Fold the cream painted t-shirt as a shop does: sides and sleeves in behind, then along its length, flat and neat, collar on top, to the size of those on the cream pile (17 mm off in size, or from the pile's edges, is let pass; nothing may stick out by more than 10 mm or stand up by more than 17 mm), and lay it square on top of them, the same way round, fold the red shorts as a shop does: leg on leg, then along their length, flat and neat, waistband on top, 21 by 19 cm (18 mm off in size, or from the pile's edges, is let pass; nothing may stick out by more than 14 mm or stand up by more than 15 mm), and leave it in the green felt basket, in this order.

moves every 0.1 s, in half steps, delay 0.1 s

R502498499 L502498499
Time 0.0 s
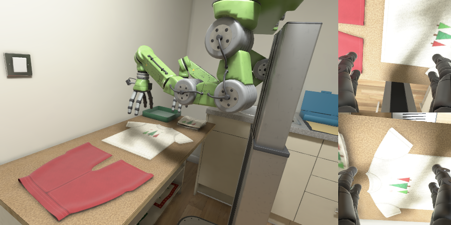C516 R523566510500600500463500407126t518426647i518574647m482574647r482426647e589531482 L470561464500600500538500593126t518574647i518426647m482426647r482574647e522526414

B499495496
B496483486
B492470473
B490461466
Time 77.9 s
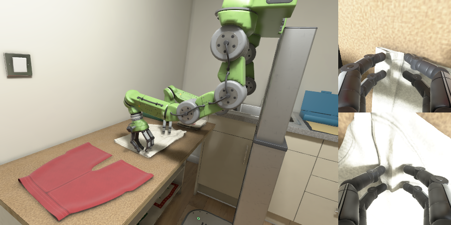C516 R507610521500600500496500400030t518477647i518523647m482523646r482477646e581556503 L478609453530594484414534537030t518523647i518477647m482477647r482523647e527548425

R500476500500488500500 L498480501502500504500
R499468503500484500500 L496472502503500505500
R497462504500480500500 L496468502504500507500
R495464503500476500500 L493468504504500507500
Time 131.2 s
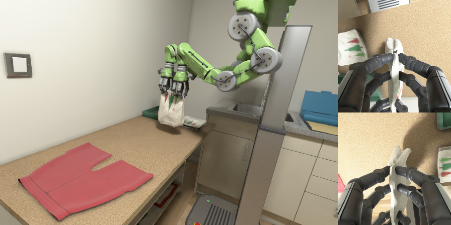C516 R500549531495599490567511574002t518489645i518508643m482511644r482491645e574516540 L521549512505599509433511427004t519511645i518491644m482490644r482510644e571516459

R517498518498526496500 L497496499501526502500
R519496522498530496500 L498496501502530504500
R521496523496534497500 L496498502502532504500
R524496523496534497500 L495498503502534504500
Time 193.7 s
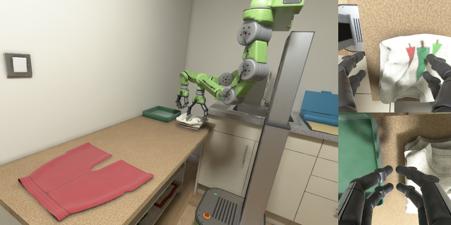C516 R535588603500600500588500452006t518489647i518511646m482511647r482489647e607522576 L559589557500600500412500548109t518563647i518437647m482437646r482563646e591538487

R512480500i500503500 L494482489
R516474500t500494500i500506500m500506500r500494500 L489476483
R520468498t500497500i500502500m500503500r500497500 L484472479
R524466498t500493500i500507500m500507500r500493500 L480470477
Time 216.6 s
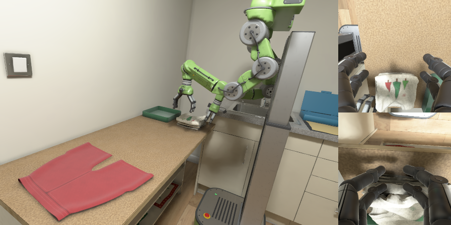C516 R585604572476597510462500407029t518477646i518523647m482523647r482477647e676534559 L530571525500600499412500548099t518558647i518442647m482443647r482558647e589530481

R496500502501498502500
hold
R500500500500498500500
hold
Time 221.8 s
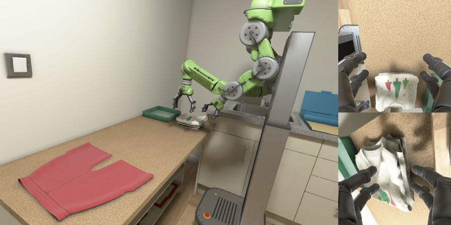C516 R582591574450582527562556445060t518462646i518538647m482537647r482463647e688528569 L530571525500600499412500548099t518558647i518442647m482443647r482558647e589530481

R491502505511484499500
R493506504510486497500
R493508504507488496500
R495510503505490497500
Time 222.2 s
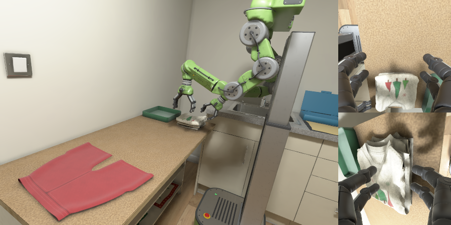C516 R580592576449582527569558456060t518462646i518538647m482537647r482463647e687529567 L530571525500600499412500548099t518558647i518442647m482443647r482558647e589530481

R495510503505492497500
R498508501
R498506501502496499500
R500504500502498499500
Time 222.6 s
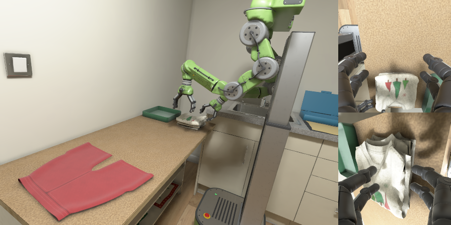C516 R579594576449582527571558460060t518462646i518538647m482537647r482463647e686529566 L530571525500600499412500548099t518558647i518442647m482442647r482558647e589530481

R500502500
hold
R499500498
hold
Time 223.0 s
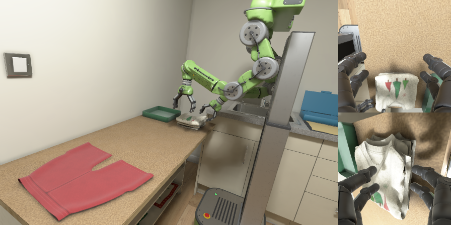C516 R579595576449582528572558461060t518462646i518538647m482537647r482463647e686530566 L530571525500600499412500548099t518558647i518442647m482443647r482558647e589530481

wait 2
R500500500
R498500501
R495500503
R493500504
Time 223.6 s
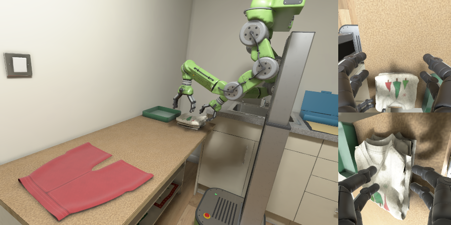C516 R579595576449582528572558461060t518462646i518538647m482537647r482463647e686530566 L530571525500600499412500548099t518558647i518442647m482443647r482558647e589530481

R491500505
R491500505
R491500505
R491500505
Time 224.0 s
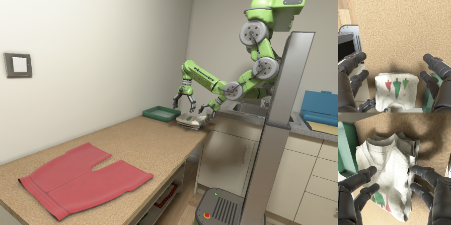C516 R576595577449582528572558461060t518462646i518538647m482537647r482463647e684531564 L530571525500600499412500548099t518558647i518442647m482442647r482558647e589530481

R489500506
R489500506
R490502503
R493502504
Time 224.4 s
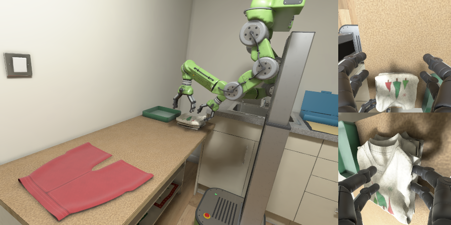C516 R574595579449582528572558461060t518462646i518538647m482537647r482463647e682532563 L530571525500600499412500548099t518558647i518442647m482442647r482558647e589530481

R493502504
R493502504
R492502502
R493504504
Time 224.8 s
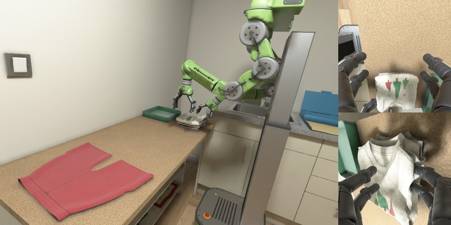C516 R573596579449582528572558461060t518462646i518538647m482537647r482463647e680533562 L530571525500600499412500548099t518558647i518442647m482442647r482558647e589530481

R493504504
R495504503
R495504503
R495504503m500501500
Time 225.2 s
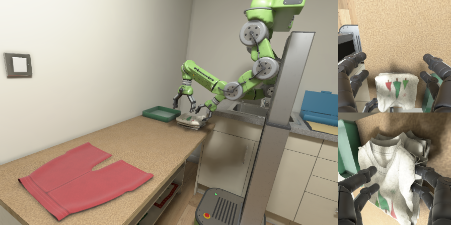C516 R571597580450582528572557460060t518462646i518538647m482538647r482463647e679534561 L530571525500600499412500548099t518558647i518442647m482443647r482558647e589530481

R495504503
R496504502
hold
Ri500501500
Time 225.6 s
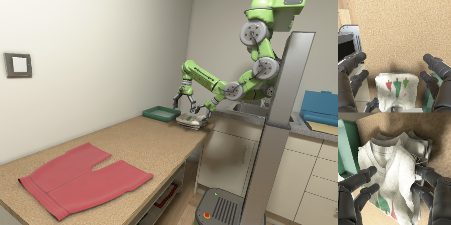C516 R571597580450582527572557460060t518462646i518538646m482537646r482463647e678534561 L530571525500600499412500548099t518558647i518442647m482442647r482558647e589530481

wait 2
Rm500502501
R499502503501498502500
R499500503
R499498503
R501496502
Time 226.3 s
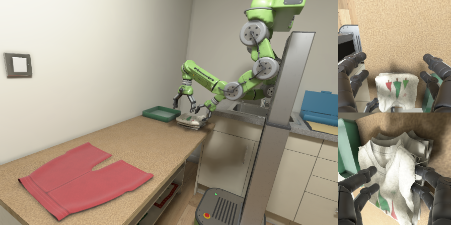C516 R571597581449582527572558461060t518462646i518538646m482538647r482463647e678534560 L530571525500600499412500548099t518558647i518442647m482442647r482558647e589530481

R501496502
R502496499
R505494497
R509494495
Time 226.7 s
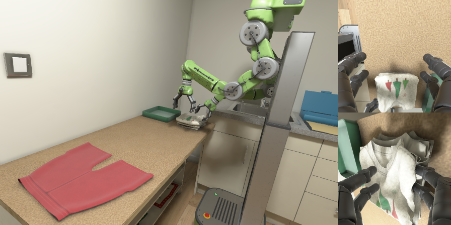C516 R571596581449582527572558461060t518462646i518538647m482539647r482463647e679533560 L530571525500600499412500548099t518558647i518442647m482442647r482558647e589530481

R512496493m500499500
R514498492
R514498492
R514498492
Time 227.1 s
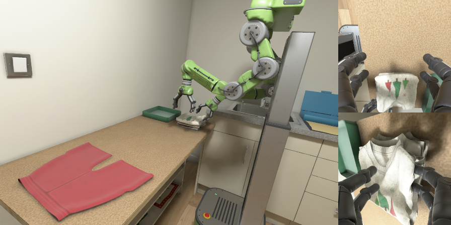C516 R573595579449582527572558461060t518462646i518538647m482539647r482463647e681532562 L530571525500600499412500548099t518558647i518442647m482442647r482558647e589530481

R516498491499500498500
R518498490
R517498489499500498500
R517500489498500496500
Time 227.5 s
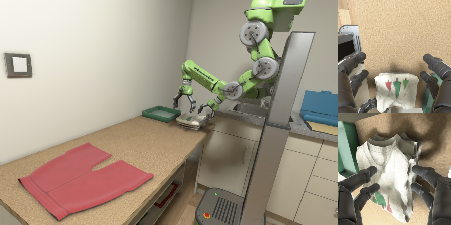C516 R576595578450582527572557461060t518462646i518538647m482538647r482463647e683531563 L530571525500600499412500548099t518558647i518442647m482443647r482558647e589530481

R518500490
R516502491498500496500
R516504491497500495500
R514504492497500495500
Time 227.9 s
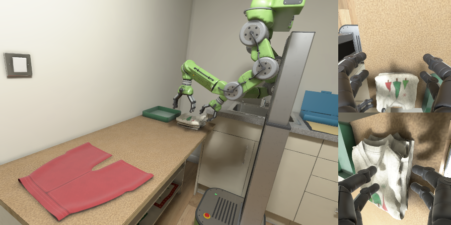C516 R580595576452584526574554460060t518462646i518538647m482538647r482463647e685530565 L530571525500600499412500548099t518558647i518442647m482443647r482558647e589530481

R512504493498500496500
R508502493498500496500
hold
hold
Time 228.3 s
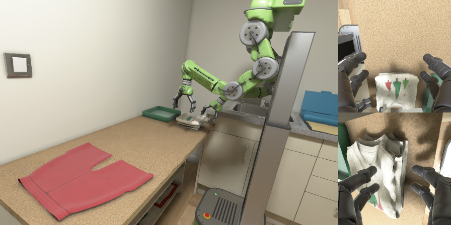C516 R582596575454586524575552459060t518462646i518538647m482538647r482463647e686529565 L530571525500600499412500548099t518558647i518442647m482443647r482558647e589530481

hold
R500502500
R500506500499500498500
R500508500
R501508497498500496500
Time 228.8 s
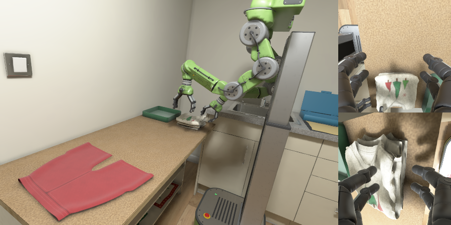C516 R581597575455586524576551459060t518462646i518538647m482538647r482463647e685530565 L530571525500600499412500548099t518558647i518442647m482443647r482558647e589530481

R503508496497500495500
R503508496496500493500
R503510496496500493500
R501510497497500495500
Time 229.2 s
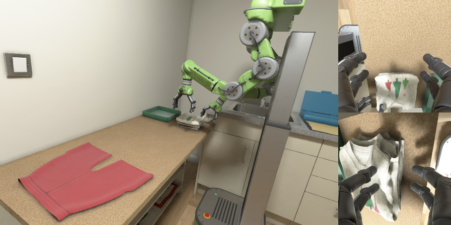C516 R582599574459588522578547458060t518462646i518538647m482538647r482463647e683531564 L530571525500600499412500548099t518558647i518442647m482442647r482558647e589530481

R503510496497500495500
R504510498497500495500
R504510498497500495500
R502510499498500496500
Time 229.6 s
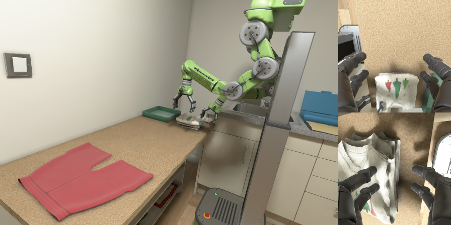C516 R582601574462590520579543457060t518462646i518538647m482538647r482463647e682531563 L530571525500600499412500548099t518558647i518442647m482443647r482558647e589530481

R502510499498500496500
R502508499
R504506498
R505504497
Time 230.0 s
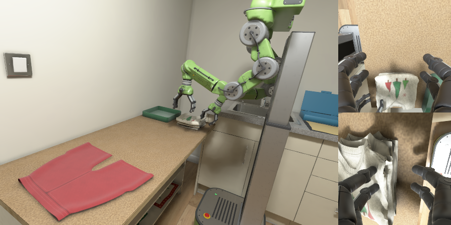C516 R583603574463591519580541457060t518462646i518538647m482538647r482462647e681532562 L530571525500600499412500548099t518558647i518442647m482443647r482558647e589530481

R507502496
R507502496
R507502496
R507500496
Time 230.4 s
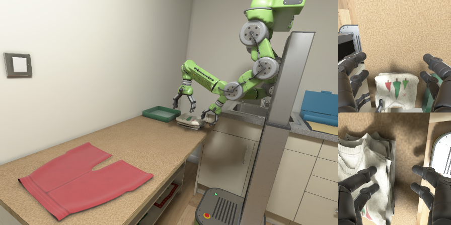C516 R584604573463591519580541457060t518462646i518538647m482538647r482462647e682532563 L530571525500600499412500548099t518558647i518442647m482443647r482558647e589530481

R507500496
R507500496
R505500497
R505500497t500501501
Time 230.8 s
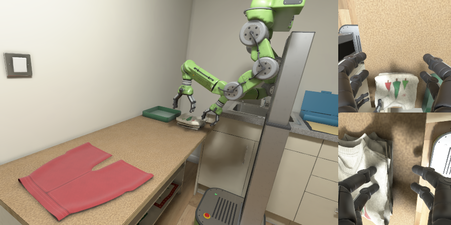C516 R585604573463591519580541457061t518462646i518538647m482538647r482462647e683531563 L530571525500600499412500548099t518558647i518442647m482442647r482558647e589530481

R505500497
R505500497
Rt500501500
hold
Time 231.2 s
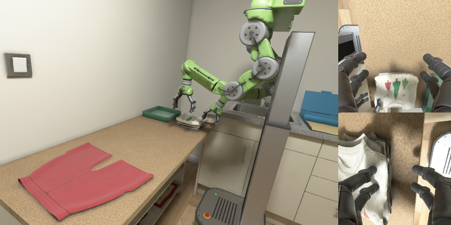C516 R586604572463591519580541457061t518462647i518538647m482538647r482462647e684531564 L530571525500600499412500548099t518558647i518442647m482442647r482558647e589530481

R502500499
Rt500501499
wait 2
R502498499
R502496499
R500494500
R500490500
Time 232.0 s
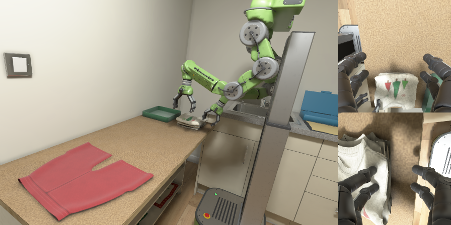C516 R586603572463591519580541457060t518462646i518538647m482538647r482462647e684531564 L530571525500600499412500548099t518558647i518442647m482442647r482558647e589530481

R500484500
R500478500t500499500
R498474501
R498470501
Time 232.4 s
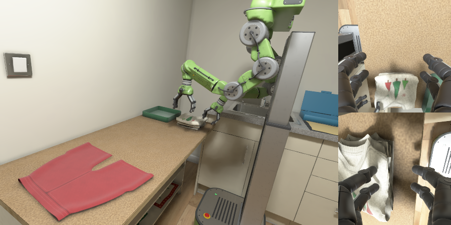C516 R586599572463591519580541457060t518462646i518538647m482538647r482462647e684530564 L530571525500600499412500548099t518558647i518442647m482443647r482558647e589530481

R496464502501500497500
R494460506499500494500t500499500i500501500m500501499r500499500
R487450514494500489500
R482444526490500482500t500497500i500503500m500503500r500497500
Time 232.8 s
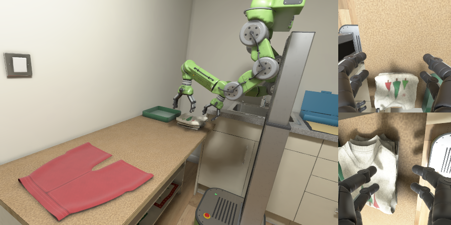C516 R585592573466592519581539456061t518461646i518539647m482539647r482462647e684529563 L530571525500600499412500548099t518558647i518442647m482442647r482558647e589530481

R474440537490500478500m500503500r500497500
R470440541488500474500r500497500
R471444543488500477500t500497500i500503500m500503500r500496500
R473450542489502481500r500497500
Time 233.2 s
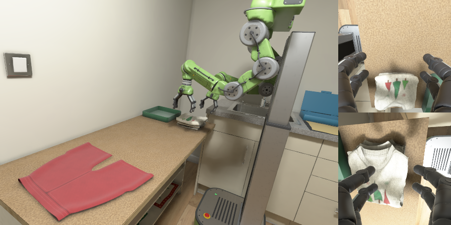C516 R579579582482598510586521454067t518458646i518541647m482542647r482458647e664531556 L530571525500600499412500548099t518558647i518442647m482442647r482558647e589530481

R475458541492502481500t500495500i500505500m500505500r500495500
R476460540494500485500t500498500i500503500m500502500r500498500
R479464541493500488500t500493500i500507500m500507500r500493500 L502498499
R479466541493500488500t500498500i500503500m500502500r500498500
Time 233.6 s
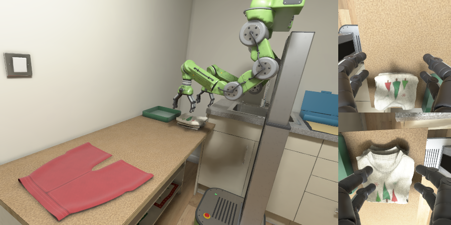C516 R575572589491600505588510453074t518455646i518545647m482545647r482455647e652530559 L530571525500600499412500548099t518558647i518442647m482443647r482558647e589530481

R481470540496500489500t500493500i500507500m500507500r500493500
R481472540497500490500t500498500i500502500m500502500r500498500
R485478535497500495500t500493500i500507500m500508500r500493500
R488484527498500496500t500499500i500501500m500502500r500498500
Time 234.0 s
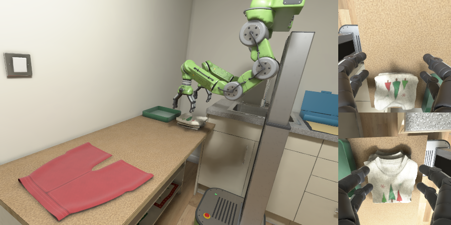C516 R571566598499600501588501452087t518448646i518551647m482551647r482449647e637524565 L529571525500600499412500548099t518558647i518442647m482443647r482558647e589530481

R494492519t500494500i500507500m500507500r500493500
R497494511499500498500
R500496504
Rt500498500
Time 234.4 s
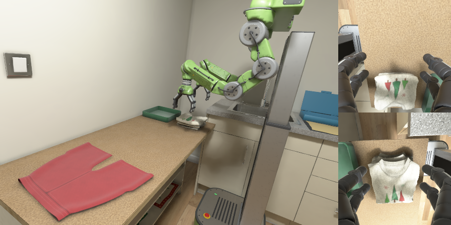C516 R569565601501600499588499452098t518443647i518557647m482557647r482443647e635522567 L530571525500600499412500548099t518558647i518442647m482443647r482558647e589530481

hold
hold
R499500498501502502500t500505500i500498500m500498500r500502500 Lt500497500i500503500m500502500r500498500
R497502499501504502500t500511500i500492500m500492500r500507500 L500500500t500491500i500508500m500508500r500492500
R493502499501510502500t500513500i500489500m500489500r500511500 L501502502502500499500t500488500i500512500m500511500r500488500
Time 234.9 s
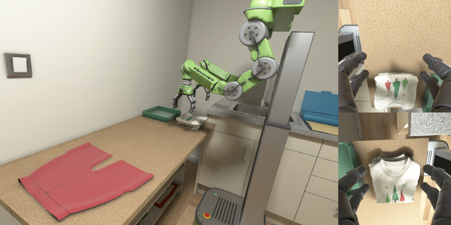C516 R569565601500600500587500451093t518447647i518556647m482555647r482444647e634523567 L529571525500600499412500548093t518554647i518445647m482445647r482555647e589530481

R488502500501514502500i500489500m500489500r500511500 L502504504i500512500m500511500r500488500
R484504500500518504500i500489500m500489500r500511500 L501504506t500494500i500512500m500512500r500488500
R481508499500522504500t500502500i500488500m500489500r500511500 L499506507i500512500m500512500r500488500
R478510498501528506500t500503500i500490500m500495500r500510500 L500508509t500496500i500512500m500512500r500488500
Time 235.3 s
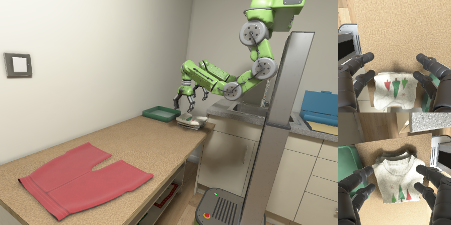C516 R565566601498600500580502441070t518456647i518542647m482542647r482458647e633525568 L529572526500600500412500548069t518544647i518460647m482459647r482541647e588530481

R474510498502532508500t500506500i500495500m500495500r500505500 L500508509502500499500t500494500i500506500m500511500r500490500
R470510498500534509500t500504500i500497500m500496500r500503500 L501510511t500492500i500505500m500505500r500495500
R468512499500536509500t500505500 L501512511t500489500i500504500m500504500r500497500
R470514498500538509500t500501500i500498500m500498500r500502500 L502512512502500499500t500494499i500511498m500510498r500490498
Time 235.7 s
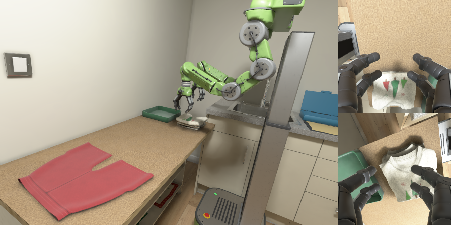C516 R559569601493600502564506423059t518461647i518536647m482537647r482463647e630529568 L529574529501600501412500548053t518536647i518467647m482468647r482532647e587531482

R470514500500536509500t500508499i500488498m500489498r500512498 L501514511t500499500i500502500m500502500r500498500
R470514498500534509500t500502500i500500499m500499500r500501500 L502514512503500501500t500497500i500502500m500502500r500498500
R472514499500534509500i500502500m500501500 L502514512503500501500t500497500i500497501m500496501r500504501
R474516498500534509500 L504514511t500497500
